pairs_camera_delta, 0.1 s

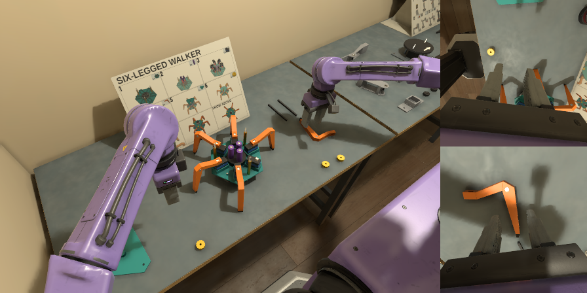R 324 -91 971, 2 65 76, -93 29 -22, 43. L -115 102 628, 2 64 76, -37 -71 60, 36. Base. Camera 745, -2 -64 -77

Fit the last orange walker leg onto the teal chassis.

R: position x=+0 y=+10 z=+14 rotation rx=+0.0 ry=+0.0 rz=+0.0 | L: position x=+0 y=+0 z=+0 | base forward=+0 left=+0 turn_left=+0.0
